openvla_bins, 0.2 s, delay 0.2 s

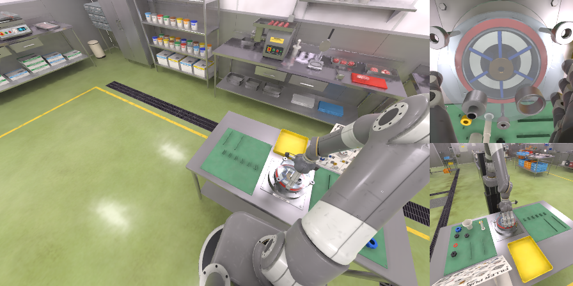R 469 182 852, 2 60 80, 57 -67 48, 152, tips 0 -103 169, 30 98 173, 0 102 171, -30 98 174. Base. Camera 911, 0 -60 -80

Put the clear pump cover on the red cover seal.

127 130 130 128 128 128 255 128 128 128 128 128 128 128 128 128 128 128 128 128 128 128
